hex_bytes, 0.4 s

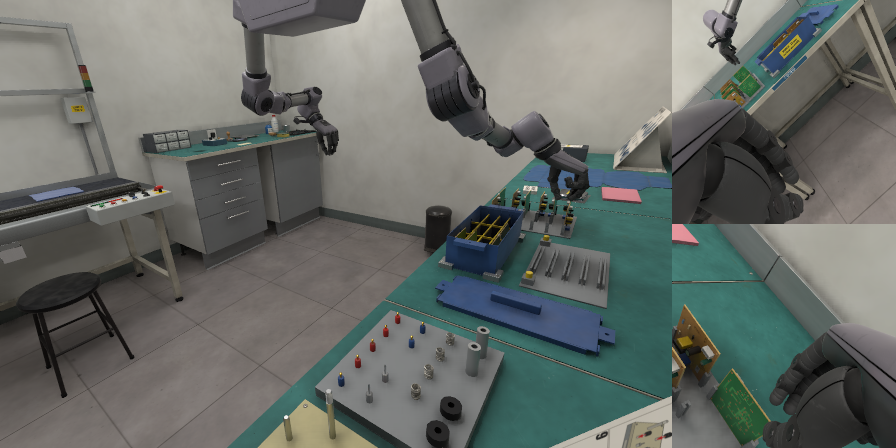R 633 306 916, 5 100 0, 97 -5 -25, 15, tips 15 32 124, 22 61 126, 5 62 125, -11 40 66, -27 38 59. L -47 230 1458, 10 99 -2, -69 9 72, 8, tips 15 -35 124, 21 -58 125, 5 -58 125, -11 -40 66, -27 -38 59. Base. Camera 427, -2 36 93, 100 6 0

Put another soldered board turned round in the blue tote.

8C18D081D7F77C8B31D9A800800800800800800800800800800800800800800800800800800800800800EA9800800800800800800800800800800800800800800800800800800
